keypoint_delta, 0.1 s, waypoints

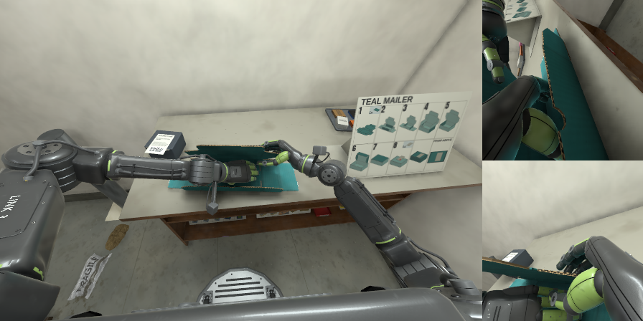R 65 413 381, -92 38 2, -4 -14 99, 34, tips 15 23 125, 21 71 126, 4 71 126, -12 72 122, -30 73 109. L -6 516 361, -3 86 51, -99 3 -11, 96, tips 15 12 123, 21 -105 124, 4 -106 126, -13 -107 122, -28 -104 102. Base. Head -4 49. Camera 1351, 0 75 66, 100 0 0

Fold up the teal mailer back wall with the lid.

R498504490502508501501503509t501500500i500500499m500500500r500500500l498498500 L498511501505500497488504495t508486504i505514504m500500500r500500500l500500500 B500500500 E497499
